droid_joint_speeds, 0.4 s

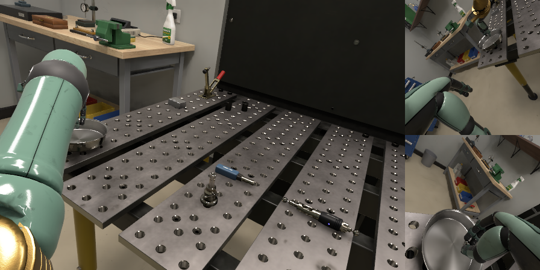R joints 113 4 28 40 -48 -39 31, 613 -146 73, 8 -1 -100, 99 -8 8, 6, tips 13 31 104, 20 50 105, 5 48 105. L joints 146 29 69 135 94 71 -77, 323 64 124, 0 0 -100, -100 0 0, 81, tips 13 10 103, 18 -89 104, 3 -89 105. Torso joints 562. Camera -74 -289 395, 87 -23 -44, -20 -97 13

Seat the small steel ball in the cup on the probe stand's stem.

[0.77, 0.37, -0.39, 1.14, -0.14, 0.28, 0.40, 1.00, 0.000, 0.000, 0.000, 0.000, 0.000, 0.000, 0.000, 0.000, 0.000, 0.00, 0.00, 0.00, 0.00, 0.00, 0.00, 0.00, 0.00, 0.000, 0.000, 0.000, 0.000, 0.000, 0.000, 0.000, 0.000, 0.000, 0.000]
